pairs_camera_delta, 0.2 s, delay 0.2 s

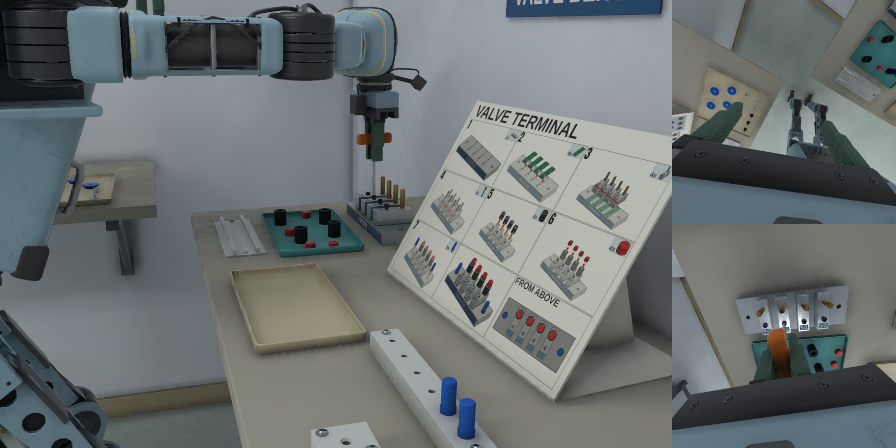R 73 -134 1317, 0 96 28, 36 26 -90, 15. L -385 -424 1431, 1 96 28, 50 24 -83, 110. Base. Camera 381, -1 -96 -28

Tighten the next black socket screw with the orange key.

R: position x=+0 y=+6 z=+1 rotation rx=-0.1 ry=-2.6 rz=-0.7 grip=-15 | L: position x=+0 y=+0 z=+0
